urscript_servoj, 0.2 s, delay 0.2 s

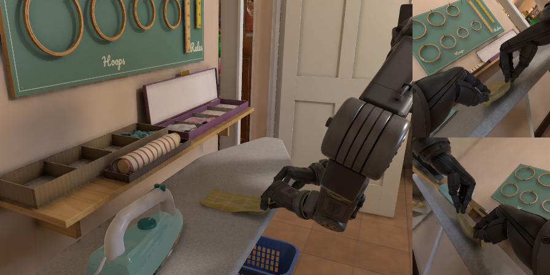R joints 21 17 -88 95 -69 -41 97, 362 143 914, 53 47 -70, 51 48 71, 0, tips 15 35 105, 22 42 105, 3 38 106, -10 38 102, -24 40 92. L joints 29 70 -102 115 -82 -56 141, 353 219 923, 58 -31 -75, -73 21 -65, 0, tips 13 -34 105, 22 -41 105, 2 -40 106, -10 -38 102, -23 -40 92. Torso joints 869. Base. Camera 79 1016 1366, 48 -82 -30, -86 -50 0
servoj([0.3750, 0.3040, -1.5300, 1.6562, -1.1963, -0.7086, 1.6945]) # right
rq_move(255) # right
set_thumb([0.015, 0.035, 0.105]) # right
set_index([0.022, 0.042, 0.105]) # right
set_middle([0.003, 0.038, 0.106]) # right
set_ring([-0.010, 0.038, 0.102]) # right
set_little([-0.024, 0.040, 0.092]) # right
servoj([0.5091, 1.2250, -1.7830, 2.0144, -1.4397, -0.9743, 2.4639]) # left
rq_move(255) # left
set_thumb([0.013, -0.034, 0.105]) # left
set_index([0.022, -0.041, 0.105]) # left
set_middle([0.002, -0.040, 0.106]) # left
set_ring([-0.010, -0.038, 0.102]) # left
set_little([-0.023, -0.040, 0.092]) # left
set_torso([0.869])
set_base([0.000, 0.000, 0.0000])

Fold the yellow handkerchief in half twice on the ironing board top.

servoj([0.4345, 0.2977, -1.4830, 1.7877, -0.7441, -0.7886, 1.4309]) # right
set_thumb([0.016, 0.059, 0.095]) # right
set_index([0.016, 0.029, 0.100]) # right
set_middle([0.004, 0.033, 0.103]) # right
servoj([0.5851, 1.2982, -1.7435, 2.1068, -1.2478, -0.7945, 2.4321]) # left
set_thumb([0.016, -0.058, 0.094]) # left
set_index([0.016, -0.029, 0.100]) # left
set_middle([0.004, -0.033, 0.103]) # left
set_base([0.000, 0.000, -0.0001])
